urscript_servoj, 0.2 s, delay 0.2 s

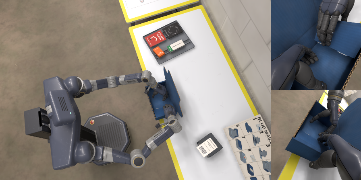R joints 17 77 -64 43 96 -81 -66, 618 -77 847, 0 1 -100, 7 100 1, 79, tips 13 26 127, 22 116 119, 6 122 124, -14 116 118, -30 104 103. L joints 15 51 -32 69 47 -79 -2, 608 68 822, -15 -25 -96, -88 47 2, 63, tips 14 4 124, 21 -74 125, 4 -74 125, -11 -75 121, -27 -76 109. Torso joints 465. Base. Camera 468 -375 2353, -1 34 -94, 96 -25 -10
servoj([0.3014, 1.3386, -1.1145, 0.7461, 1.6676, -1.4140, -1.1536]) # right
rq_move(46) # right
set_thumb([0.013, 0.026, 0.127]) # right
set_index([0.022, 0.116, 0.119]) # right
set_middle([0.006, 0.122, 0.124]) # right
set_ring([-0.014, 0.116, 0.118]) # right
set_little([-0.030, 0.104, 0.103]) # right
servoj([0.2631, 0.8895, -0.5638, 1.2087, 0.8199, -1.3748, -0.0387]) # left
rq_move(88) # left
set_thumb([0.014, 0.004, 0.124]) # left
set_index([0.021, -0.074, 0.125]) # left
set_middle([0.004, -0.074, 0.125]) # left
set_ring([-0.011, -0.075, 0.121]) # left
set_little([-0.027, -0.076, 0.109]) # left
set_torso([0.465])
set_base([0.000, 0.000, 0.0000])

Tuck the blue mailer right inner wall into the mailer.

servoj([0.2961, 1.3417, -1.1144, 0.7342, 1.6669, -1.4151, -1.1576]) # right
rq_move(97) # right
set_thumb([0.014, 0.032, 0.126]) # right
set_index([0.026, 0.092, 0.126]) # right
set_middle([0.005, 0.116, 0.126]) # right
set_ring([-0.022, 0.091, 0.125]) # right
set_little([-0.035, 0.081, 0.112]) # right
servoj([0.2601, 0.8875, -0.5647, 1.1762, 0.8227, -1.3848, -0.0395]) # left
set_thumb([0.014, 0.003, 0.125]) # left
set_index([0.020, -0.074, 0.125]) # left
set_middle([0.004, -0.074, 0.124]) # left
set_ring([-0.017, -0.072, 0.123]) # left
set_little([-0.028, -0.076, 0.109]) # left
set_base([0.000, 0.000, -0.0001])
